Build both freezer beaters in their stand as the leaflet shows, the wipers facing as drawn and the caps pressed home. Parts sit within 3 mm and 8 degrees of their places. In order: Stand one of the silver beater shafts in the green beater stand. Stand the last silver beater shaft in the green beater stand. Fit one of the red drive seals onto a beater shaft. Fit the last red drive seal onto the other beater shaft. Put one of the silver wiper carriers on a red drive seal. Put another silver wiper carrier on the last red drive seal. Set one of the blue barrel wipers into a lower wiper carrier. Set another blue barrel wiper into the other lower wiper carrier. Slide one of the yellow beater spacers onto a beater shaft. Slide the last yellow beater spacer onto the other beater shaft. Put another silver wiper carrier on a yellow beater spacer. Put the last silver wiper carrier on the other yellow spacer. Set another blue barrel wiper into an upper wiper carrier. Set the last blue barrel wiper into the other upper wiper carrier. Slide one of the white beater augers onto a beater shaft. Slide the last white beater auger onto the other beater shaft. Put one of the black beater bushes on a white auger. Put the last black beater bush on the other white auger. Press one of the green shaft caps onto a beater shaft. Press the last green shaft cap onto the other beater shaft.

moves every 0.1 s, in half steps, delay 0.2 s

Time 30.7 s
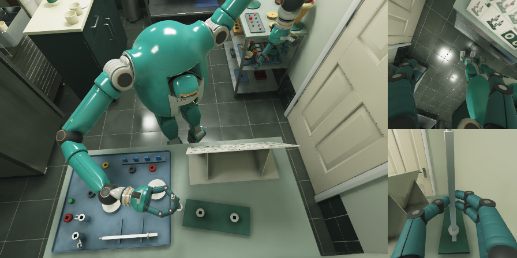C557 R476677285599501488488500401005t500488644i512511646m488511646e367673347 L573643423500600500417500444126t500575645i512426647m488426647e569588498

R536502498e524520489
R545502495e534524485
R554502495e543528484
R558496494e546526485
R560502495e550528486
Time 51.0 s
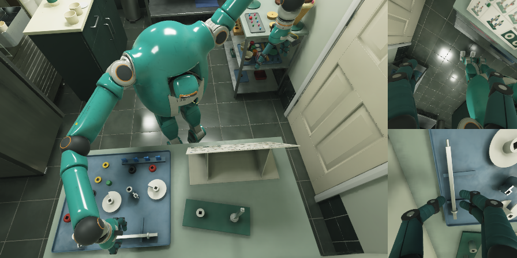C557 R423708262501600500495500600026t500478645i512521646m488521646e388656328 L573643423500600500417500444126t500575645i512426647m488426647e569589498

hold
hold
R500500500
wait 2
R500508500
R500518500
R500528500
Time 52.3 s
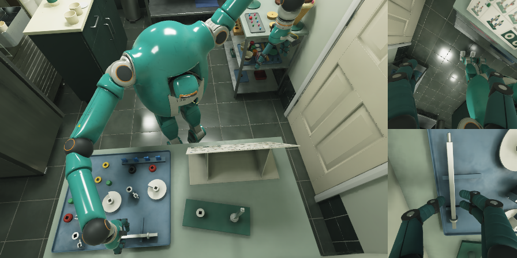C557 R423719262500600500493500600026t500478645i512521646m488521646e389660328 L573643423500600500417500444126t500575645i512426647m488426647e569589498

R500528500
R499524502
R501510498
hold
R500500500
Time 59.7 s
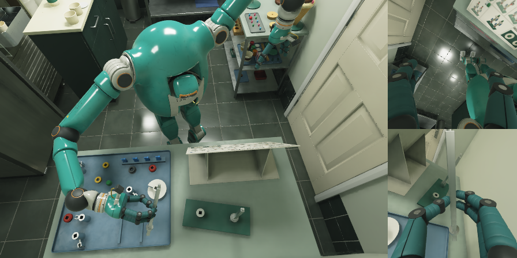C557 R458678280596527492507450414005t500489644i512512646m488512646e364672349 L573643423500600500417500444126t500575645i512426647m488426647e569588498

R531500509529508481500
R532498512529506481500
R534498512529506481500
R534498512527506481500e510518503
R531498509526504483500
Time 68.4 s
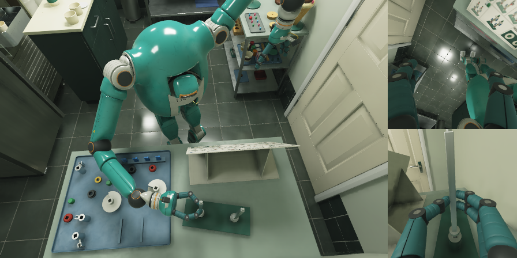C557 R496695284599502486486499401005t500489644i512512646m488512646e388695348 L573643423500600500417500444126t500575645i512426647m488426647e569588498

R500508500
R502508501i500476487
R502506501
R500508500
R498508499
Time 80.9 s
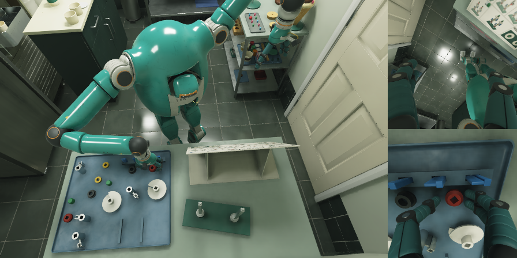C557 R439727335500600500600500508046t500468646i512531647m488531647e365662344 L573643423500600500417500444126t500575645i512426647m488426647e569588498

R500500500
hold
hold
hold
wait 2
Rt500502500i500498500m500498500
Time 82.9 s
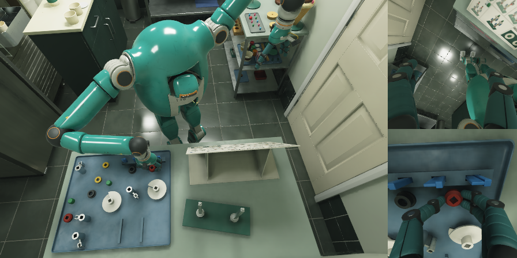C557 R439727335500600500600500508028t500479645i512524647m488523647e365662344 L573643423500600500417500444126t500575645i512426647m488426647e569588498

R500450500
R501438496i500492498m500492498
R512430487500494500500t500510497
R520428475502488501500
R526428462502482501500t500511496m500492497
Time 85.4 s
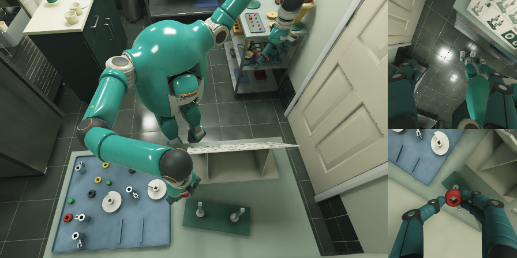C557 R488659289500600500570500571027t500479645i512523646m488523646e428622323 L573643423500600500417500444126t500575645i512426647m488426647e569588498

R528504483
R514502494
hold
hold
R499504498
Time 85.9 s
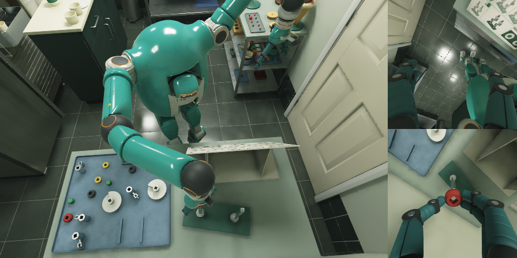C557 R497660284500600500570500571027t500479645i512523646m488523646e438622325 L573643423500600500417500444126t500575645i512426647m488426647e569588498

R501506498
R502510499
R502512501
R502514501
R502514499
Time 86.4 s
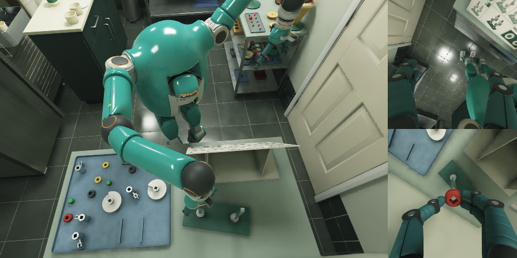C557 R497662283500600500570500571027t500479645i512523646m488523646e438623325 L573643423500600500417500444126t500575645i512426647m488426647e569588498

R502516499
R502516501
R500514500
R500514500
R500512500
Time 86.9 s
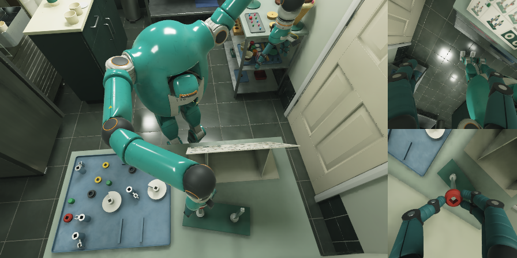C557 R497666283500600500570500571027t500479645i512523646m488523646e437626324 L573643423500600500417500444126t500575645i512426647m488426647e569588498

R500512500
R500510500
R500506500
R500502500
hold
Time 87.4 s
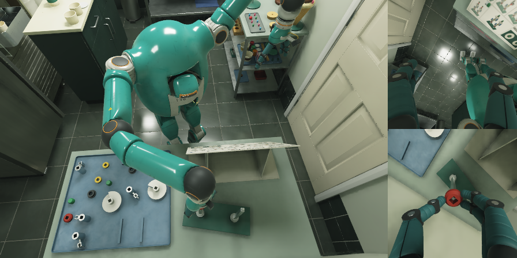C557 R497669283500600500570500571027t500479645i512523646m488523646e437627324 L573643423500600500417500444126t500575645i512426647m488426647e569588498

hold
hold
R499502502
R499504502
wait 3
R498502501
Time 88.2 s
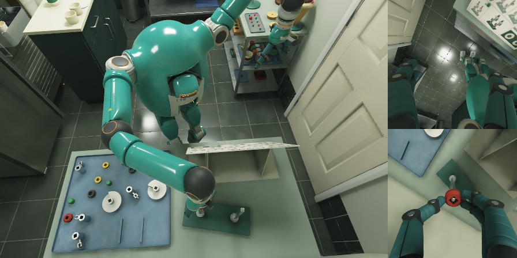C557 R497670283500600500570500571027t500479645i512523646m488523646e436628324 L573643423500600500417500444126t500575645i512426647m488426647e569588498

R498504501
R500504500
hold
R500504500
R500504500
R500504500
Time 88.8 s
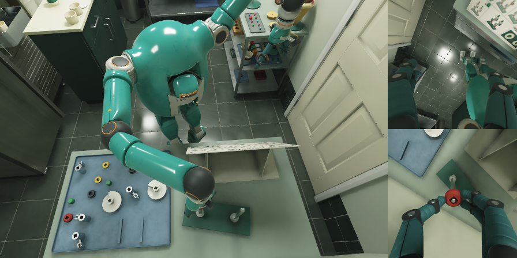C557 R497670284500600500570500571027t500479645i512523646m488523646e436628323 L573643423500600500417500444126t500575645i512426647m488426647e569588498

R500504500
R500504500
hold
R500502500
R498504499
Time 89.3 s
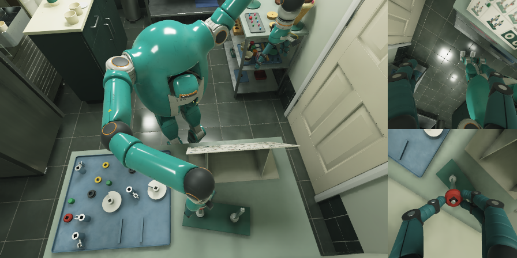C557 R497671283500600500570500571027t500479645i512523646m488522646e436629323 L573643423500600500417500444126t500575645i512426647m488426647e569588498

R498504499
R500504500
hold
R500502500
hold
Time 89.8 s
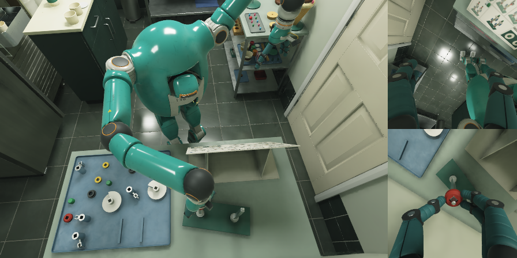C557 R497672283500600500570500571027t500479645i512523646m488522646e435629323 L573643423500600500417500444126t500575645i512426647m488426647e569588498

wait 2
R500502500
R500506500
R500510500
R500512500
R500510500
R501510498
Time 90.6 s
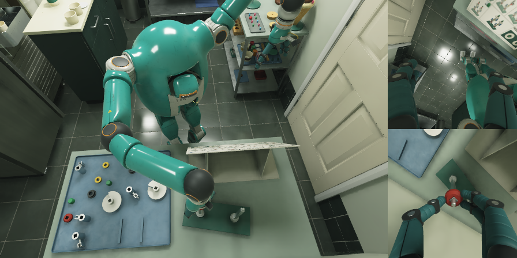C557 R497674283500600500570500571027t500479645i512523646m488522646e435630323 L573643423500600500417500444126t500575645i512426647m488426647e569588498

R502510499
R502512501e500498500
R499510502
R500508500
R500512500
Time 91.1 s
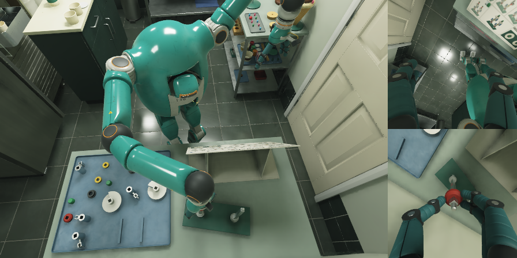C557 R497677283500600499570501571027t500479645i512523646m488522646e435631323 L573643423500600500417500444126t500575645i512426647m488426647e569588498

R500512500
R500510500
R500510500
R500512500
R500512500
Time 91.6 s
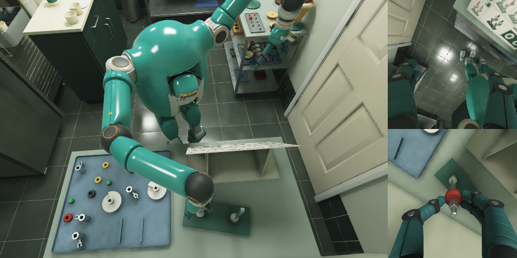C557 R497680283500600500570500571027t500479645i512523646m488522646e434632323 L573643423500600500417500444126t500575645i512426647m488426647e569588498

R499510502
R499510502
R500510500
R501510498
R500510500
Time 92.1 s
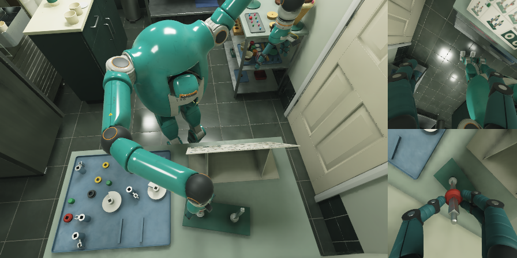C557 R497683284500600500570500571027t500479645i512523646m488522646e434634323 L573643423500600500417500444126t500575645i512426647m488426647e569588498

R500510500
R500510500
R500510500
R500510500
R500510500
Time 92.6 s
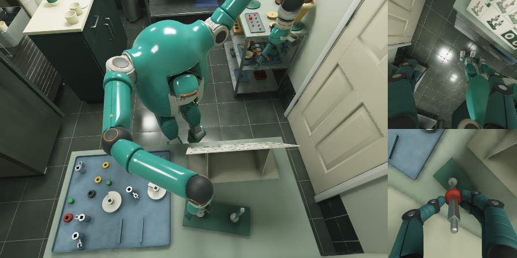C557 R497686284500600500570500571027t500479645i512523646m488522646e434635322 L573643423500600500417500444126t500575645i512426647m488426647e569588498

R500510500
R500510500
R500508500
hold
hold
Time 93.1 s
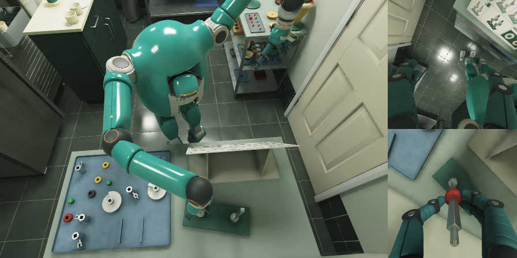C557 R497689283500600500570500571027t500479645i512523646m488522646e433637322 L573643423500600500417500444126t500575645i512426647m488426647e569588498

hold
R500504500
R500508500t500510497i500492498m500493499
R500508500t500503499i500497499m500498499
Rt500499500i500501500m500501500
Rt500498500i500502500m500502500
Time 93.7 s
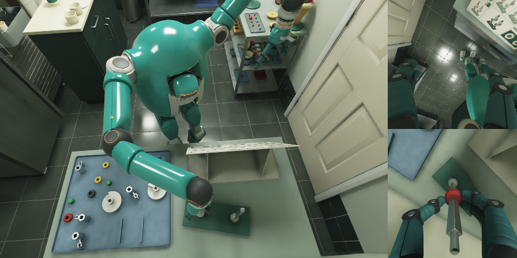C557 R497690283500600500570500571027t500478645i512523646m488523646e433637322 L573643423500600500417500444126t500575645i512426647m488426647e569588498

Rt500497500i500503500m500503500
Rt500496500i500504500m500504500
Rt500492500i500507500m500507500
Ri500505500m500505500
Ri500503500
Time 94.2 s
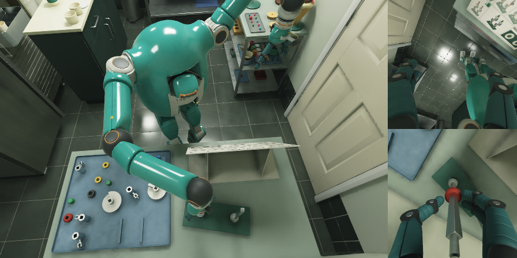C557 R497690283500600500570500571036t500474646i512527646m488526646e433637322 L573643423500600500417500444126t500575645i512426647m488426647e569588498

hold
hold
hold
R496486505
R491470510
R479458515
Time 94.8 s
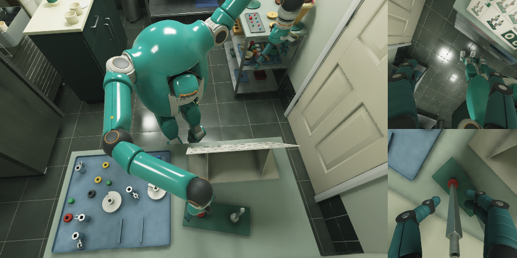C557 R497689284500600500570500571045t500468646i512531646m488531646e433637322 L573643423500600500417500444126t500575645i512426647m488426647e569588498

R465456521
R446458528
R434466530502502501500e425478498
R432484519502514501500
R436502504502526501500
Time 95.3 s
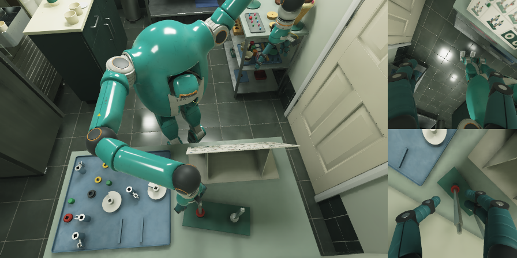C557 R485678290500600499570501571045t500468646i512531646m488531646e418632321 L573643423500600500417500444126t500575645i512426647m488426647e569588498

R438510498502532501500
R439510496502534501500
R439508496500534500500
R440508497500534500500
R441506495500532500500
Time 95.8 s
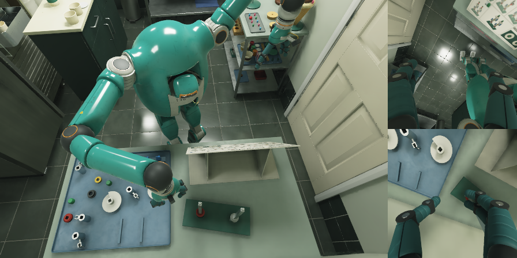C557 R468679290500600500588500548045t500468646i512531646m488531646e402631323 L573643423500600500417500444126t500575645i512426647m488426647e569588498

R439508494500532500500
R439510496502534501500
R440510497502534501500
R441510495500532500500
R439510494500532500500
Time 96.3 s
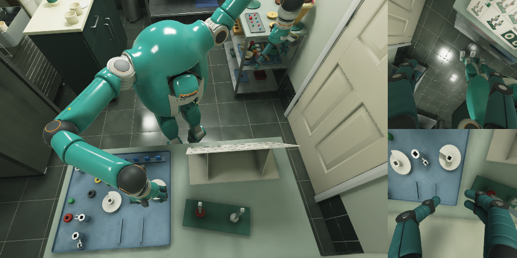C557 R451682289500600500598500518045t500468646i512531646m488531646e388631328 L573643423500600500417500444126t500575645i512426647m488426647e569588498

R436508497500532500500
R436508497500532500500
R438508498500534500500e460482528
R438510498500534500500
R437510496500532500500
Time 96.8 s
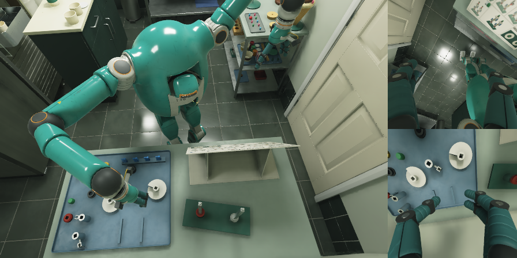C557 R434684288500600500599500486046t500468646i512531646m488531646e376628335 L573643423500600500417500444126t500575645i512426647m488426647e569588498

R435514495502532501500
R437508496500534500500
R437508496499534502500
R435510495499532502500
R433512494500532500500
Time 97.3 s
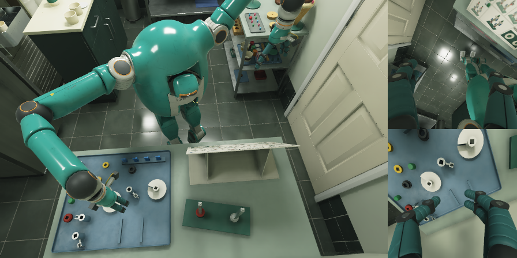C557 R417687287500600500590500456046t500468646i512531646m488531646e367624342 L573643423500600500417500444126t500575645i512426647m488426647e568587498

R433514492500532500500
R432518490500532500500
R430520489500534500500
R431518492500534500500
R431516492500532500500
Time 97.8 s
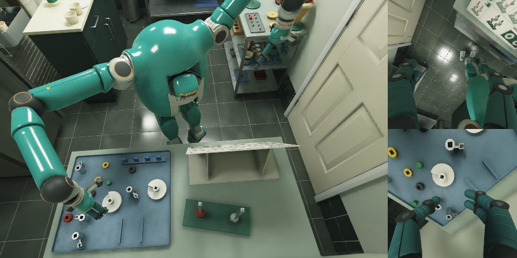C557 R398691285500600500572500430046t500468646i512531646m488531646e361621348 L573643423500600500417500444126t500575645i512426647m488426647e568587498

R430516491500532500500
R432518490498532499500
R432518490498534501500
R430518491500534500500
R430518491500532500500
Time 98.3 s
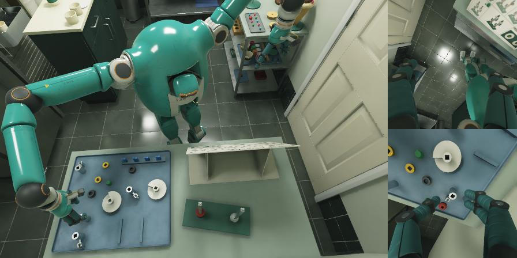C557 R379696282500600500547500411046t500468646i512531646m488531646e358620352 L573643423500600500417500444126t500575645i512426647m488426647e568587498

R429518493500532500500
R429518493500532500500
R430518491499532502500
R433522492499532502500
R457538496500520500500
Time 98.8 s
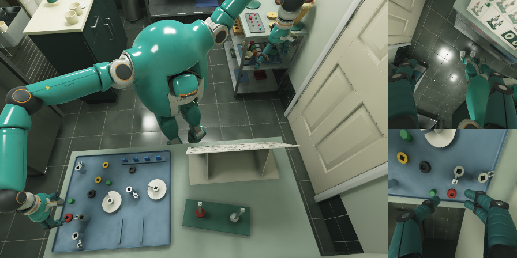C557 R359701280500600500517500401046t500468646i512531646m488531646e358622352 L573643423500600500417500444126t500575645i512426647m488426647e568587498

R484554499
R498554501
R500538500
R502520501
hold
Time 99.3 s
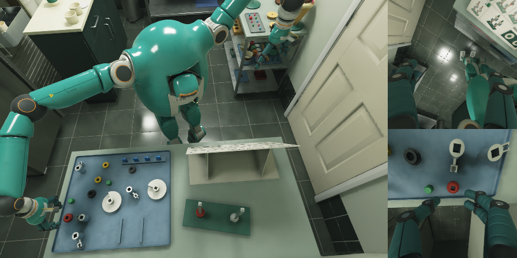C557 R354713280500600500508500400046t500468646i512531646m488531646e359627349 L573643423500600500417500444126t500575645i512426647m488426647e568587498

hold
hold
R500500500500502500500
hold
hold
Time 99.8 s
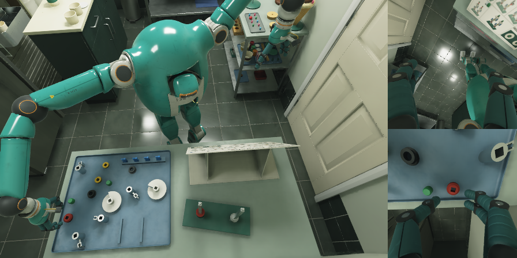C557 R354714280500600500508500400046t500468646i512531646m488531646e359627349 L573643423500600500417500444126t500575645i512426647m488426647e568587498

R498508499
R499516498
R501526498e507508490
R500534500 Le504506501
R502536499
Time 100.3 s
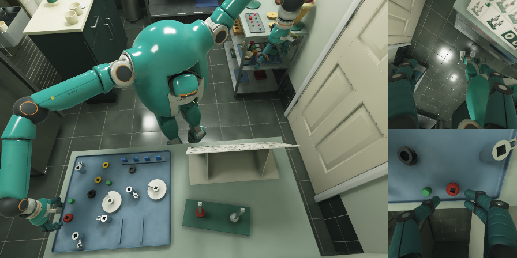C557 R353717279500600500507500400046t500468646i512531646m488531646e360629348 L572643423500600500417500444126t500575645i512426647m488426647e569588498

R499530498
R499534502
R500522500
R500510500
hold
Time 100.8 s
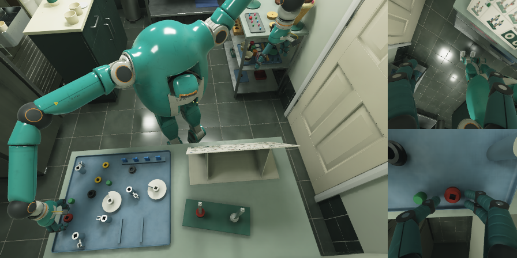C557 R354725279500600500507500400046t500468646i512531646m488531646e361633346 L573643423500600500417500444126t500575645i512426647m488426647e569588498

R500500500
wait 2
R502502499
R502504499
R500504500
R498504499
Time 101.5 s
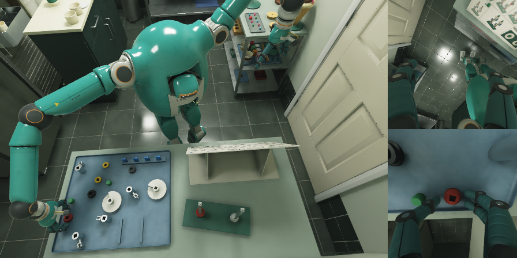C557 R354726279500600500507500400046t500468646i512531646m488531646e361634345 L573643423500600500417500444126t500575645i512426647m488426647e569588498

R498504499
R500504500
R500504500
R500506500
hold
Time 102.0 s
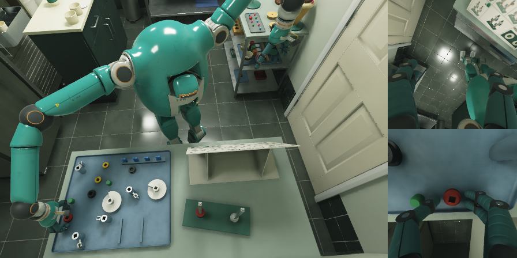C557 R354727279500600500507500400046t500468646i512531646m488531646e361635345 L573643423500600500417500444126t500575645i512426647m488426647e569588498

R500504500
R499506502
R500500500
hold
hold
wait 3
